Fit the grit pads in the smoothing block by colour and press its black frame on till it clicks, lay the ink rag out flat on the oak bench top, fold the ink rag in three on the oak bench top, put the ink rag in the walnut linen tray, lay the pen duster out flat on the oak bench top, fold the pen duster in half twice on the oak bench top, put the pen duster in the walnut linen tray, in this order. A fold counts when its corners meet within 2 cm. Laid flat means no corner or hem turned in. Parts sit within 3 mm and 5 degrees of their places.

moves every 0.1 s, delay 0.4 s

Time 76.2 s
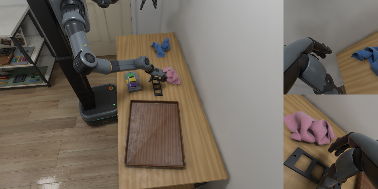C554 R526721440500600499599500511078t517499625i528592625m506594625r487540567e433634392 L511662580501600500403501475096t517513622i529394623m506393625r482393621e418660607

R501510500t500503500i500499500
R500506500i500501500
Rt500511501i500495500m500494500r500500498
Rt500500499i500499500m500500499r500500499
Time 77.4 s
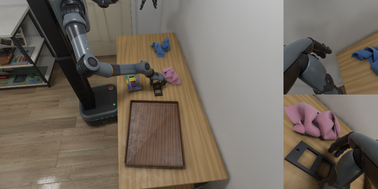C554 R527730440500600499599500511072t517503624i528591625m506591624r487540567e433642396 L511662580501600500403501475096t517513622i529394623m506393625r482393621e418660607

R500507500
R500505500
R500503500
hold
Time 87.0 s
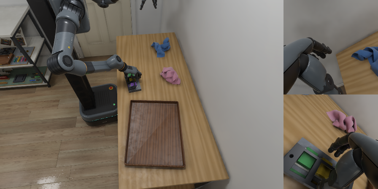C554 R481724450500600499597500523077t517500624i528594625m506594625r487540566e408629387 L511662580501600500403501475096t517513622i529394623m506393625r482393621e418660607

hold
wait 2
R500501500501500500500
R500502500e502499499
R499502500
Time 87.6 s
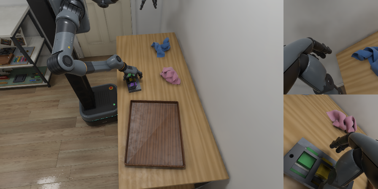C554 R481724450500600499597500523096t517488622i529606623m506607624r487540567e408629387 L511662580501600500403501475096t517513622i529394623m506393625r482393621e418660607

R500502500
R500502500
R499503500
R499503500
R500504500
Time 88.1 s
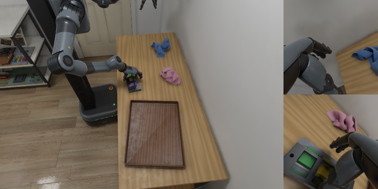C554 R481725450500600500597500523096t517488622i529606623m506607624r487540567e408629387 L511662580501600500403501475096t517513622i529394623m506393625r482393621e418660607

R500504500
R500505500
R500505500
R501505500
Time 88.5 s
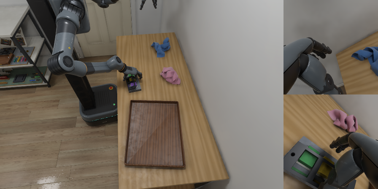C554 R481726450500600500597500523096t517488622i529606623m506607624r487540567e408630387 L511662580501600500403501475096t517513622i529394623m506393625r482393621e418660607

R501504500
R501503500
R502501500
R504500501
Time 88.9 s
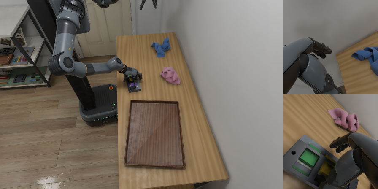C554 R481728450500600500597500523096t517488622i529606623m506607624r487540567e407632387 L511662580501600500403501475096t517513622i529394623m506393625r482393621e418660607

R505500501
R505500501
R504500501
R504500501
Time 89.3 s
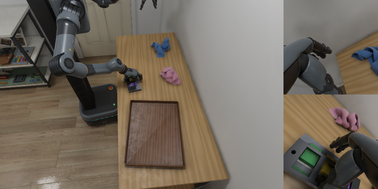C554 R482730450500600500597500523096t517488622i529606623m506607624r487540567e407633388 L511662580501600500403501475096t517513622i529394623m506393625r482393621e418660607

R504500501
R503500501
R502500501
R502500501
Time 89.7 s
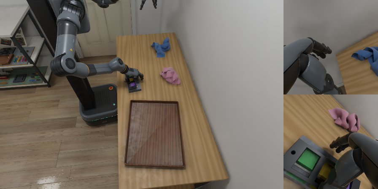C554 R484730451500600500597500523096t517487622i529606623m506607624r487540567e409634388 L511662580501600500403501475096t517513622i529394623m506393625r482393621e418660607

R502500501
R502500500t501500500
R502500500
hold
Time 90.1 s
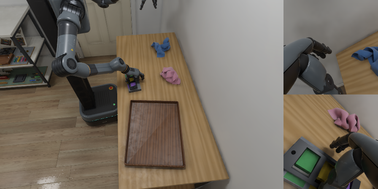C554 R485730451500600500597500523096t517487622i529606623m506607624r487540567e410635388 L511662580501600500403501475096t517513622i529394623m506393625r482393621e418660607

hold
hold
hold
hold
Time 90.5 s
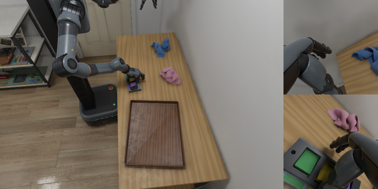C554 R486730451500600500597500523096t517487622i529606623m506607624r487540567e410635388 L511662580501600500403501475096t517513622i529394623m506393625r482393621e418660607

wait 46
R501500500
hold
hold
R501500500
hold
hold
hold
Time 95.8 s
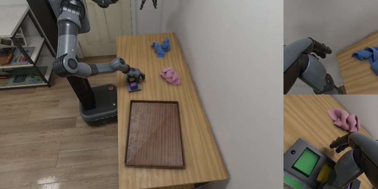C554 R486730451500600500597500523096t517487622i529606623m506607624r487540567e411635388 L511662580501600500403501475096t517513622i529394623m506393625r482393621e418660607

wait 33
R498496500
R497491501
R495488503500501500500
R493487507500503500500
R491488514499506500500
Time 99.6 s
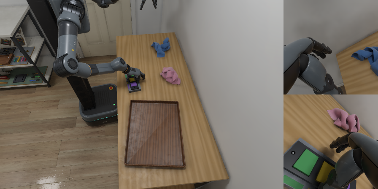C554 R486730451500600500597500523096t517487622i529606623m506607624r487540567e411635388 L511662580501600500403501475096t517513622i529394623m506393625r482393621e418660607

R491489520499508500500
R491492522500509500500e496518507
R490495522501509499500
R490498520501508499500
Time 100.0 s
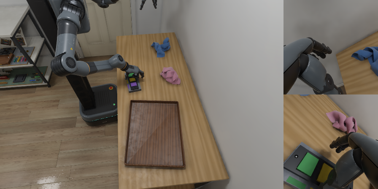C554 R484725453500600499598500520096t517487622i529606623m506607624r487540567e410632388 L511662580501600500403501475096t517513622i529394623m506393625r482393621e418660607

R491499518500507499500
R493499515500505498500
R495500511500504499500
R497500505
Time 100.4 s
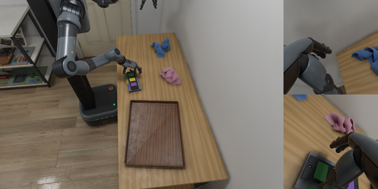C554 R479722463501600500600499507096t517487622i529606623m506607624r487540567e407640390 L511662580501600500403501475096t517513622i529394623m506393625r482393621e418660607

hold
R500500500
hold
hold
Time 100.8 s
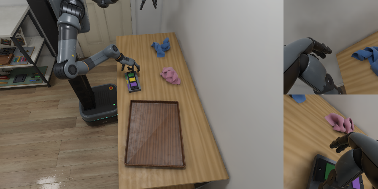C554 R477721468503600500600497499096t517487622i529606623m506607624r487540567e404648395 L511662580501600500403501475096t517513622i529394623m506393625r482393621e418660607

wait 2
Rm500492501
Rm500470495
Rm500447475
Rm500449454
Rm500470458
hold
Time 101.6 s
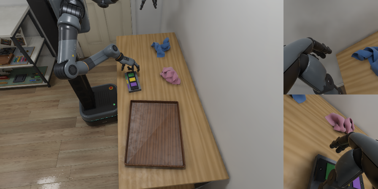C554 R477721468502600500600498500096t517487622i529606623m506605625r487540567e404648395 L511662580501600500403501475096t517513622i529394623m506393625r482393621e418660607

hold
Rm500500498
Rm500500499
hold
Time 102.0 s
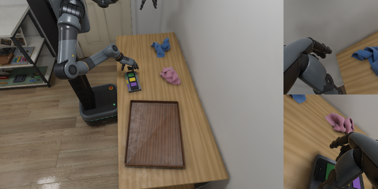C554 R477721468502600500600498500072t517487622i529606623m506546583r487540567e404648395 L511662580501600500403501475096t517513622i529394623m506393625r482393621e418660607

Rt499510502i499490502
R500501500t499516502i498485502
Rt499516501i498485501
R500502500t500511500i499488500
R500503500t500510500i499489500
R500503500t500513500i499488500
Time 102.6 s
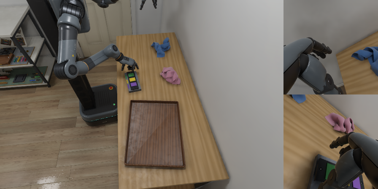C554 R477721468502600500600498500068t517489622i529603624m506544575r487540567e404648395 L511662580501600500403501475096t517513622i529394623m506393625r482393621e418660607

R500502500t500513500i499489500
R500502500t500510500i499488500
R500503500t500507500i499488500
R500503500t500507500i499494500
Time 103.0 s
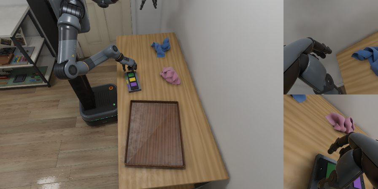C554 R477722468502600500600498500041t517507624i527585625m506544575r487540567e404649395 L511662580501600500403501475096t517513622i529394623m506393625r482393621e418660607

R500502500t500509500i499494500
R500501500t500504499i499492498m500500499r500500499e502499499
R500501500t500501500i500498500m500500499r500501500
Rt500501499i500498499
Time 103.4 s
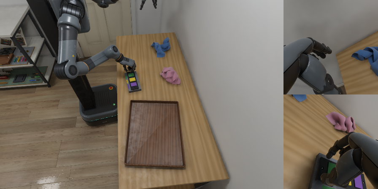C554 R477723468502600500600498500020t517520624i526570625m506544575r487540567e404649396 L511662580501600500403501475096t517513622i529394623m506393625r482393621e418660607

Rt501511497i499491497m500500499r500500499
Rt500502500i500501500m500500501r500499500
Rt501505499i500496499m500500499r500500499
Rt500495502i501506502m500500501r500500501
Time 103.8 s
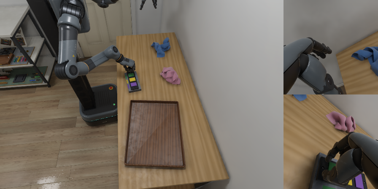C554 R477724468502600500600498500010t517527623i525562624m506544574r487540566e404649396 L511662580501600500403501475096t517513622i529394623m506393625r482393621e418660607

R500501500t500498501
hold
R501502500
R501502500
